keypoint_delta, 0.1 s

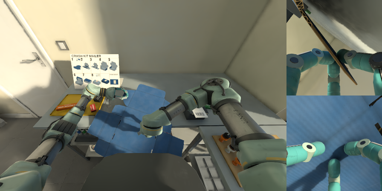R 20 554 300, -7 91 40, -1 40 -92, 25, tips 0 -23 141, 20 13 141, -12 7 138. L -120 480 527, 93 34 16, -37 89 25, 2, tips 0 12 143, 6 -4 140, -5 -4 140. Base. Head 0 42. Camera 1408, 0 67 74, 100 0 0

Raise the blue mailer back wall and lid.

R501502501498477553496523449t500475506i527513506m470517509 L502499501501501483498508490t500486493i486509490m514509490 B500500500
